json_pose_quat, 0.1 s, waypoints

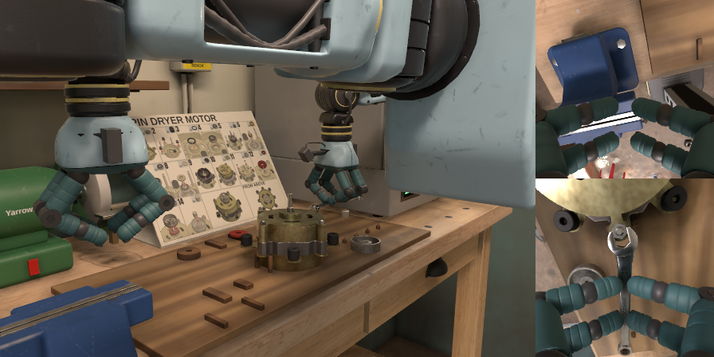R 395 -202 91, 0 -1 -100, 98 -18 0, 3, tips 19 -9 109, 19 10 109, -19 9 109, -19 -9 109. L 304 338 163, 0 0 -100, -25 -97 0, 10, tips 19 13 109, 19 -13 109, -19 -13 109, -19 13 109. Base. Camera -135 573 318, 67 -72 -18, -74 -68 0
{"right": {"position": [0.395, -0.202, 0.091], "rotation": [0.002, 0.767, 0.641, -0.004], "gripper": 0.003, "thumb": [0.019, -0.009, 0.109], "index": [0.019, 0.010, 0.109], "middle": [-0.019, 0.009, 0.109], "ring": [-0.019, -0.009, 0.109]}, "left": {"position": [0.304, 0.338, 0.163], "rotation": [0.001, 0.992, -0.129, 0.001], "gripper": 0.010, "thumb": [0.019, 0.013, 0.109], "index": [0.019, -0.013, 0.109], "middle": [-0.019, -0.013, 0.109], "ring": [-0.019, 0.013, 0.109]}, "base": [0.000, 0.000, 0.000]}

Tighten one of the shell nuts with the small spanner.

{"right": {"position": [0.395, -0.198, 0.091], "gripper": 0.000, "thumb": [0.019, -0.004, 0.105], "index": [0.019, 0.001, 0.102], "middle": [-0.019, -0.001, 0.101], "ring": [-0.019, -0.001, 0.103]}, "left": {"position": [0.304, 0.339, 0.163], "rotation": [0.003, 0.992, -0.122, 0.000], "index": [0.019, -0.013, 0.110], "middle": [-0.019, -0.012, 0.108]}}
